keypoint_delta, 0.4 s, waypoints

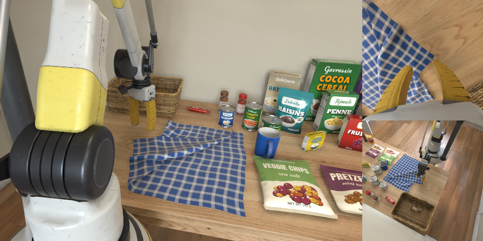R -123 450 812, 1 100 0, -84 1 54, 56. Camera 1284, 2 46 89, 100 -5 0

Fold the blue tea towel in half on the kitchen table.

R484550498495501501502500496
